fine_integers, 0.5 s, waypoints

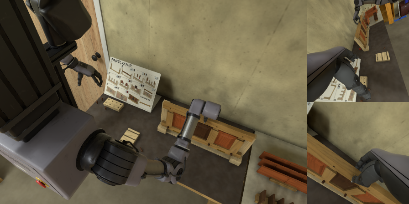R 603 -393 274, 2 -1 -100, 100 3 2, 16, tips 15 31 125, 22 62 125, 5 61 126, -12 43 56, -28 40 51. L 440 260 373, 0 1 -100, -50 87 1, 96, tips 15 12 123, 26 -105 124, 5 -106 125, -16 -106 122, -40 -102 103. Base. Camera -131 -414 1141, 60 29 -74, 45 -89 2
60275,-39324,27368,21758,22316,106,1594,1456,3060,12514,2176,6173,12525,500,6136,12585,-1179,4309,5581,-2779,4043,5127,43981,26005,37350,8126,-30333,-121,9600,1504,1200,12308,2592,-10544,12443,500,-10620,12530,-1612,-10634,12168,-3973,-10203,10318,0,0,0

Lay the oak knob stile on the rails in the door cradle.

60292,-39322,26407,21763,22458,221,189,1953,6166,11219,2077,4540,11944,500,4599,11841,-1167,4319,5665,-2758,4050,5120,43992,25934,37435,8000,-30383,-142,9600,1500,1195,12310,2592,-10540,12445,500,-10616,12531,-1612,-10634,12168,-3972,-10201,10319,-10,63,0
